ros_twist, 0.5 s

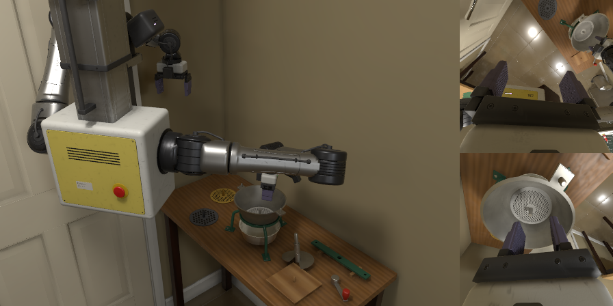R 365 -397 232, 3 6 -100, -100 -4 -3, 46. L 377 -43 604, 0 0 -100, 0 -100 0, 94. Base. Camera -912 -600 1069, 86 23 -46, 26 -97 -1

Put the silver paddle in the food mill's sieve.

right_twist: {linear: {x: -0.081, y: -0.123, z: 0.026}, angular: {x: 0.19, y: -0.06, z: -0.63}}
right_gripper: {position: 0.046}
left_twist: {linear: {x: 0.000, y: 0.000, z: 0.000}, angular: {x: 0.00, y: 0.00, z: 0.00}}
left_gripper: {position: 0.094}
cmd_vel: {linear: {x: 0.000, y: 0.000}, angular: {z: 0.000}}
